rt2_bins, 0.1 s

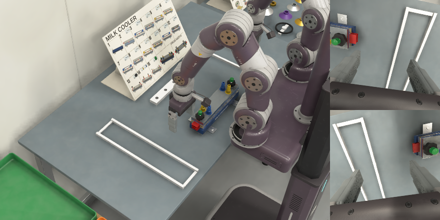R 298 -242 167, 0 0 -100, 1 100 0, 94. L 300 238 167, 0 0 -100, 1 100 0, 94. Base. Camera -336 1187 1445, 41 -55 -73, -80 -60 0

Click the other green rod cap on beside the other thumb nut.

1 128 128 128 128 128 128 1 128 128 128 128 128 128 1 128 128 128
